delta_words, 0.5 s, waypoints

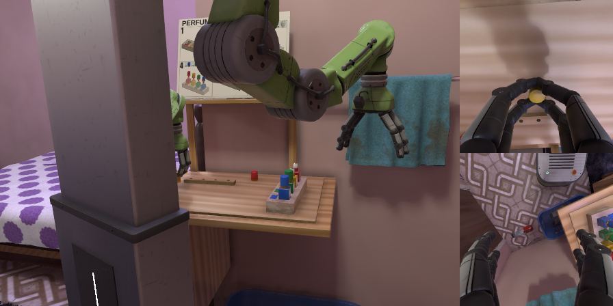R 340 234 928, 2 100 2, -76 0 65, 126, tips 18 -74 147, 18 74 147, -18 74 147, -18 -74 147. L -204 395 1295, -1 100 0, -93 -1 37, 0, tips 19 3 145, 18 -3 145, -18 -6 147, -18 6 147. Base. Camera 472, -1 24 97, 100 4 0

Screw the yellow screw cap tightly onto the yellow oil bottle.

R right 0t500500500i500500500m500500500r500500500 L right 175 up 37 near 36 ccw 34 tipright 1t500493497i500509496m500515493r500486494 B500500500
